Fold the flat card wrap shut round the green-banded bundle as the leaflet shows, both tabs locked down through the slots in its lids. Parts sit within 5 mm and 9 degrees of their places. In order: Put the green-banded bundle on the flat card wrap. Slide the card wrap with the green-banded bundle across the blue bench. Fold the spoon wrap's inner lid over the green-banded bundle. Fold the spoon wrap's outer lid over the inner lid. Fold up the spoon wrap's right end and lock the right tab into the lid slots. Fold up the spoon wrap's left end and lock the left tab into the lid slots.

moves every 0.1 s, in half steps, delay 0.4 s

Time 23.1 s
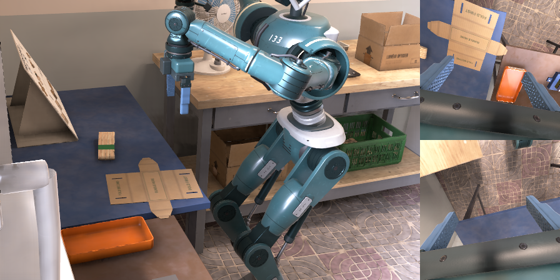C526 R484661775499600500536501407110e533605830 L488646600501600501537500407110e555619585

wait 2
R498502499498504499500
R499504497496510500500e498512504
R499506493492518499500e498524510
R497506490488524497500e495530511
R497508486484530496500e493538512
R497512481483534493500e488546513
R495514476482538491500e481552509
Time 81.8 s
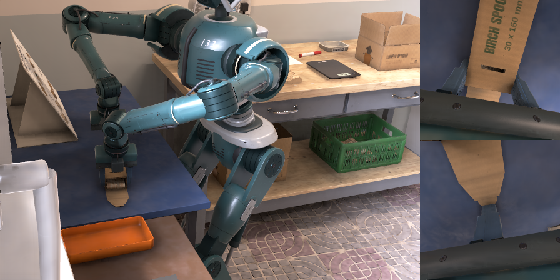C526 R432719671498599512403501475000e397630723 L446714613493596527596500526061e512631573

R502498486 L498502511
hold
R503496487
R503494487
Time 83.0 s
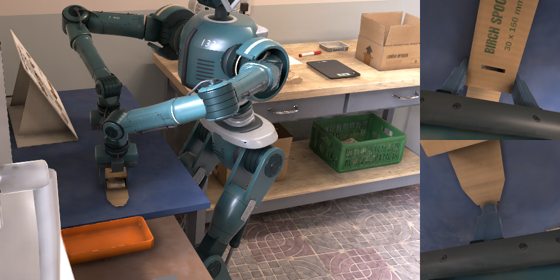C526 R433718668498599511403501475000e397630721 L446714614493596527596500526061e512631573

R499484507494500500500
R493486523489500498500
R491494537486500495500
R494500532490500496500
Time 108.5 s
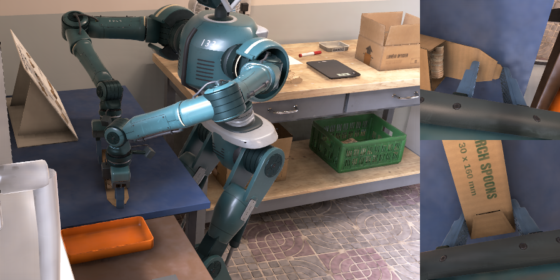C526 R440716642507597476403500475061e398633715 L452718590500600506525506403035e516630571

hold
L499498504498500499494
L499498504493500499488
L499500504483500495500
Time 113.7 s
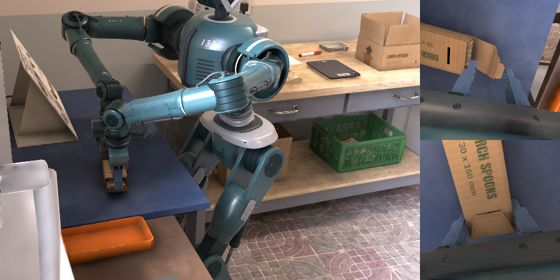C526 R440716642506597476403500475061e398633715 L449705597498599515525515404042e518625571

L500500500
hold
hold
hold
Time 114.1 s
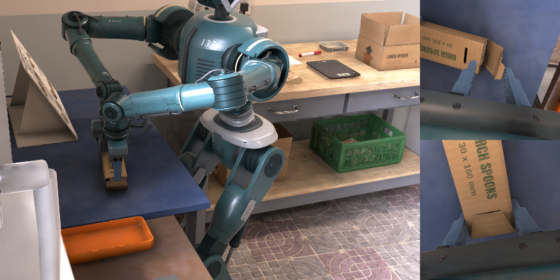C526 R440716642507597476403500475061e398633715 L448702602497598517525517405042e517624572

hold
L500500500500500500478
hold
hold
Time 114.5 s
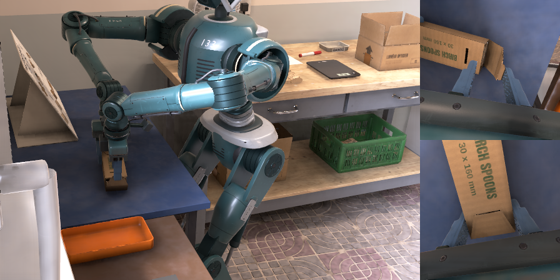C526 R440716641507597476403500475061e398633715 L448702602497598517525518405042e517624572

hold
hold
hold
L500498500497500500489
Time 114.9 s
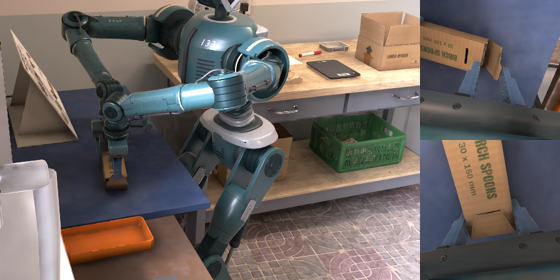C526 R440716641506597476403500475061e398633715 L448702602497598517525518405027e517624572

L500494497491500498500
L500494494490500499480
hold
L501500498498500499500
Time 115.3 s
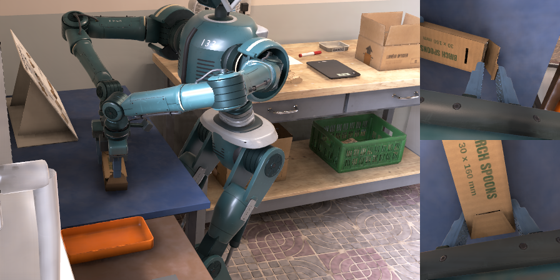C526 R440716641506597476403500475061e398633715 L448701602497598517525517405020e517624572

hold
hold
hold
L503506487494500498500
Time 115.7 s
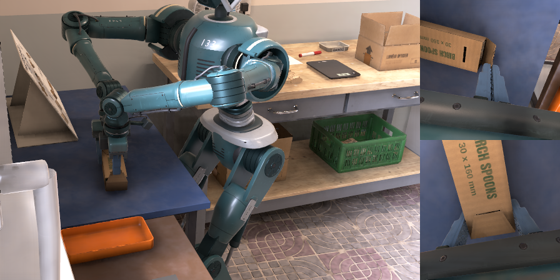C526 R440716641506597476403500475061e398633715 L448701601498599512525513404001e516622573

L508512473490500496500
L509520465486500495500
L509526465483500495500
L508530470481500494500
L507534474481500494500e481496510
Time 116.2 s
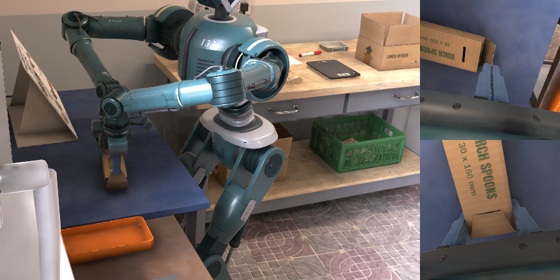C526 R440716641507597476403501475061e398633715 L449701600498599511525511404001e516622573

L506540478481500494500
L505540483481500494500
L503536487483500495500
L502528491486500495500
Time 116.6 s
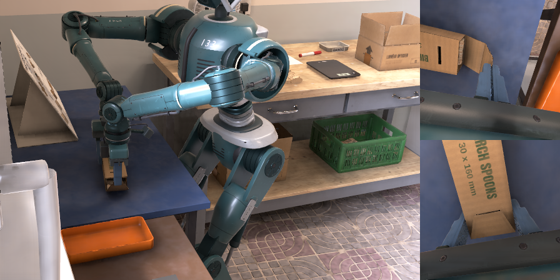C526 R440716641507597476403500474061e398633715 L450706593501600499525499403001e515622573

L501522496487500497500
L500518497487500497500
L500510497491500498500
L500504500498500499525
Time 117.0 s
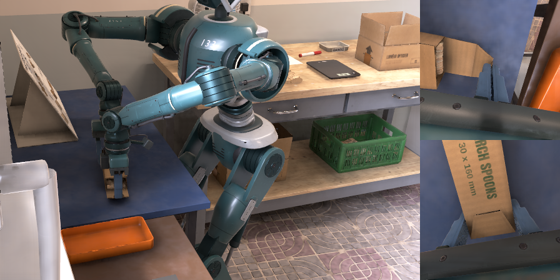C526 R440716642507597476403500474061e398633715 L451713589504599485525485404001e509623576

L500502500500500500500
hold
hold
hold
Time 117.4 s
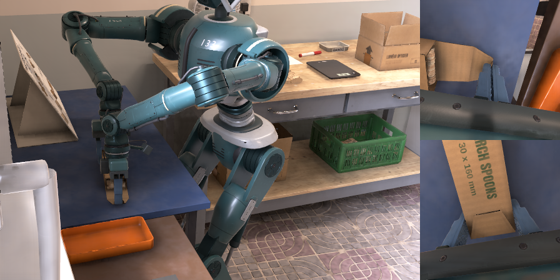C526 R440716642507597476403500475061e398633715 L451716588506597477525476406001e505624578

hold
hold
hold
L499506507516500503500
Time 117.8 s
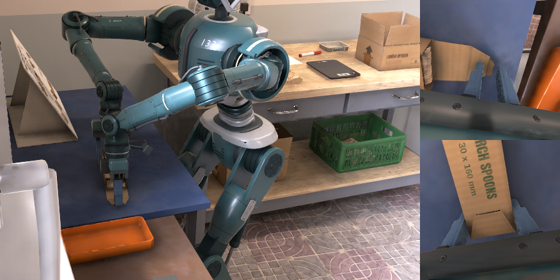C526 R440716642506597476403500475061e398633715 L451716587506597476525475406024e506624578

L499508507524500505496
L499508510514500502500
L499504510493500496493
L498502511483500495500
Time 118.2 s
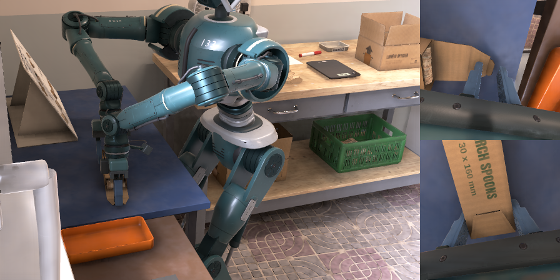C526 R440716642507597476403500475061e398633715 L451716588506597476525476406024e505624578

L498502514486500498500
L498504511493500499500
hold
hold
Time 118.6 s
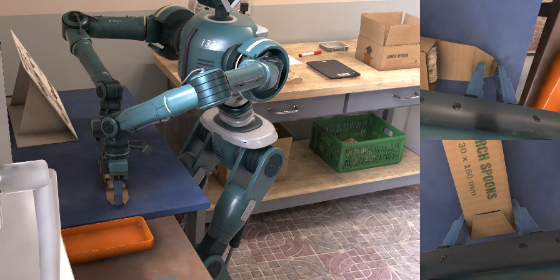C526 R440716642507597476403500475061e398633715 L451717589506598480525479405018e507625577

hold
L498504511511502502500
L498504517523502504500
L497506519532500506500
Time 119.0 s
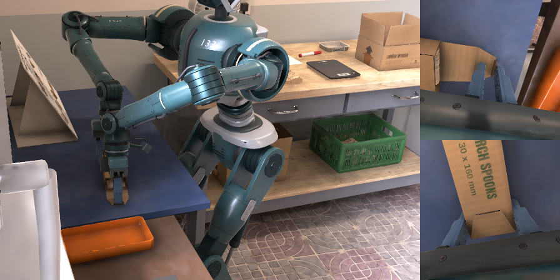C526 R440716642506597476403500475061e398633715 L451716590507596474525473407016e504624579

L498506511532500506500
L498506506526500507500
L499506504519500506500
hold
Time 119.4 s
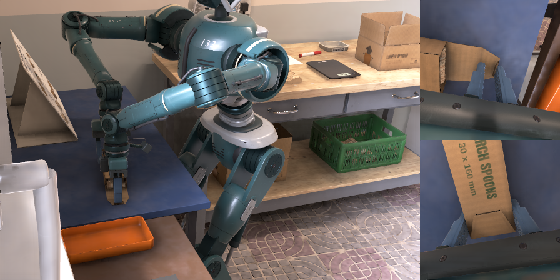C526 R440716642507597476403500475061e398633715 L451717592505598483525483405017e505625578

L499502502
L500486503
L500462500
L502432494e518462497
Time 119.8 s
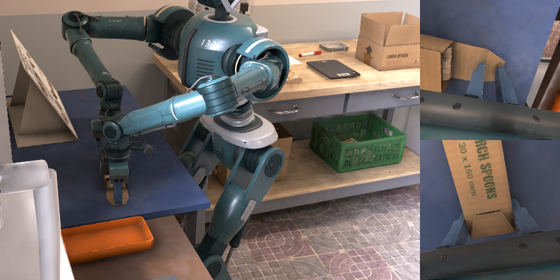C526 R440716642506597476403500475061e398633715 L450718593501600499525499403018e512628574

L503420487501498498500e524456497
L508442470501484498500e527470494
L511478454500470500482e526490491
L511512451500462500500e518506492
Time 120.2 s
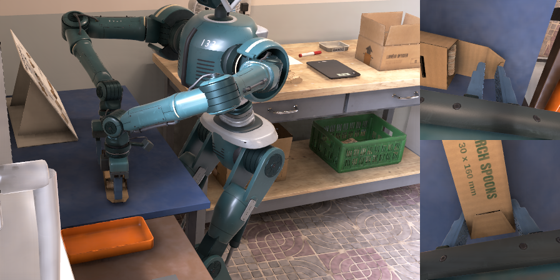C526 R440716641507597476403500475061e398633715 L450713593501600500525500403017e513627573

L507524461500456500500e511512494
L506520478500432500500e501506498
L501508493500406500500e499496502
L498500499500392500500e497490503
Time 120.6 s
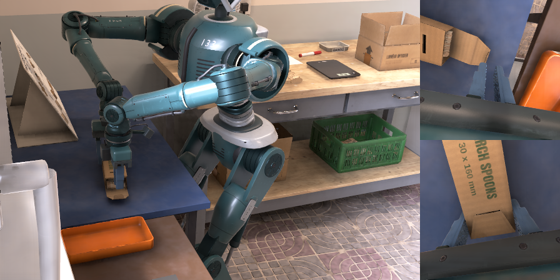C526 R440716641507597476403500475061e398633714 L452703586501600500539500408009e518621572

L499498502500390500500
L502500501500390500500
L500502503503394500500e496488505
L499512504511422499500
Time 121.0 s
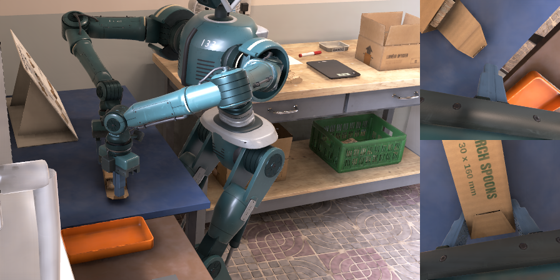C526 R440716641507597476403500475061e398633715 L453706583500600501581500441000e519622571

L496522510521456503500
L498530511532482506500
L498528511533494508500
L498516506522500506500
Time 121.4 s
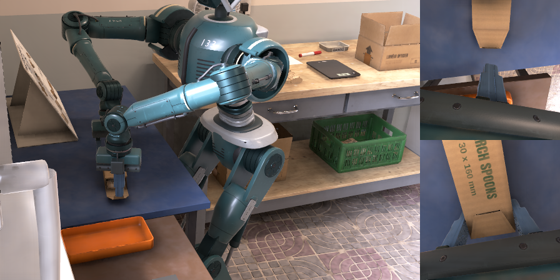C526 R440716641507597476403500475061e398633715 L453707585499600503599500513000e518620572

hold
L499500502
hold
L503504500501500498500
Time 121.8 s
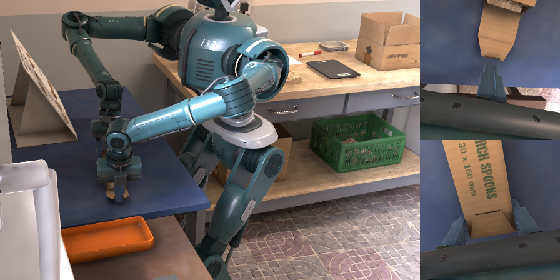C526 R440716641507597476403500475061e398633715 L452712588495597523597499526000e521627570

L501518498503500500500
L501532498504500501500
L499530507509500502500
L494512519513500503500
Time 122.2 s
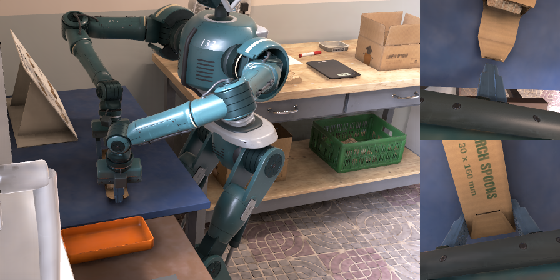C526 R440716641507597476403500475061e398633715 L452712588494597524597500525000e522628570

L493492526517500505500
L495478527519500506500
L495470530517500505500
L494468532513500503500
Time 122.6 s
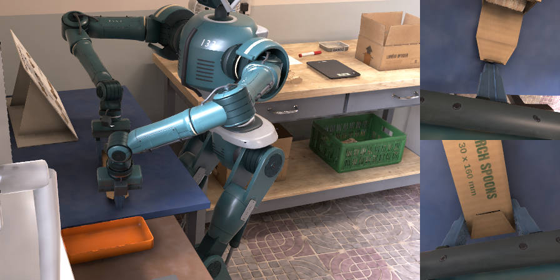C526 R440716641507597476403500475061e398633715 L452717589493595529597499525000e522632569

L492470533507500501500
L491470535
L490472539
L490476542
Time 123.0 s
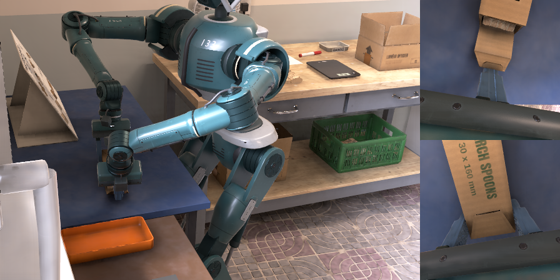C526 R440716642507597476403500475061e398633715 L451712594490591540597499525000e523634569

L490480545e486478507
L490482545
L490488545
L490494539
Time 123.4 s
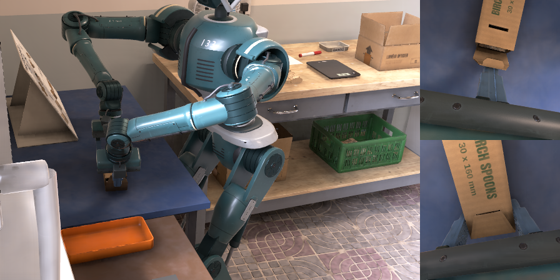C526 R440716641507597476403500475061e398633715 L449706602490590542597499525000e523631569

L490498539
L492500536
L496500523
hold
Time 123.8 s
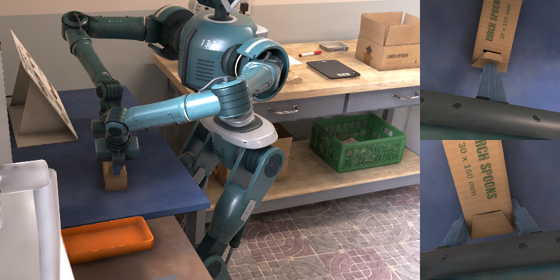C526 R440716642507597476403500475061e398633715 L447703611490590542597499525000e519628570

L500502497
L500502494
hold
L500502497
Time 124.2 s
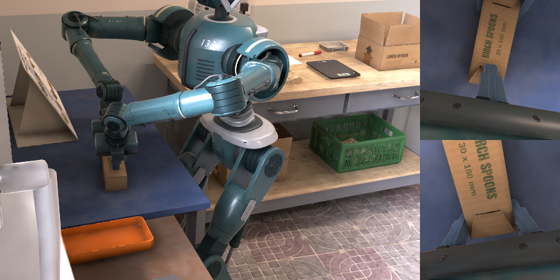C526 R440716642507597476403500475061e398633715 L446703617490590542597499525000e516627572

L501502498
hold
hold
L501504498
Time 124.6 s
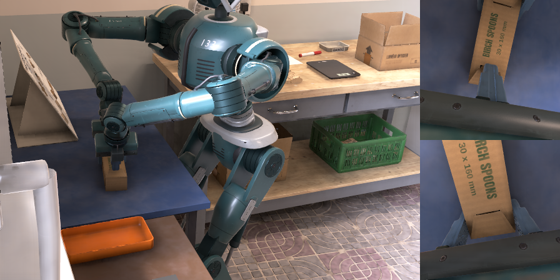C526 R440716641507597476403500475061e398633715 L446703616490590542597499525000e516627572

L501508498
hold
L500504500
hold
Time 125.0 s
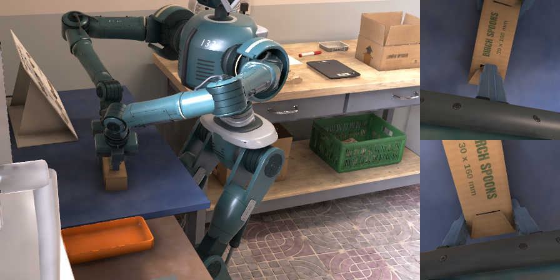C526 R440716641506597476403500475061e398633715 L446703616490590542597499525000e517627572

hold
hold
hold
hold
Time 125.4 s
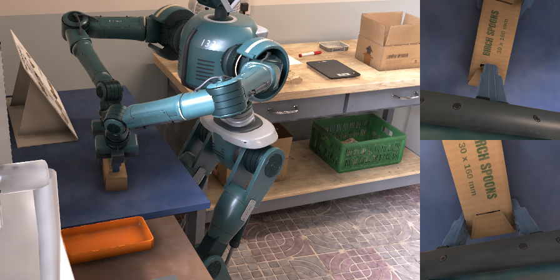C526 R440716641507597476403500475061e398633715 L446704616490590542597499525000e517628571

L499500504
L498502509
L498506509
L498508506
L499510504
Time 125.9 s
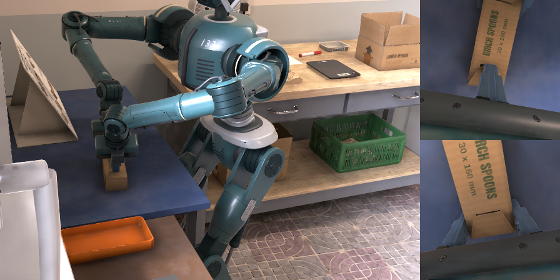C526 R440716641507597476403500475061e398633715 L446704616490590542597499525000e517628571

L499514504
hold
hold
L500504500
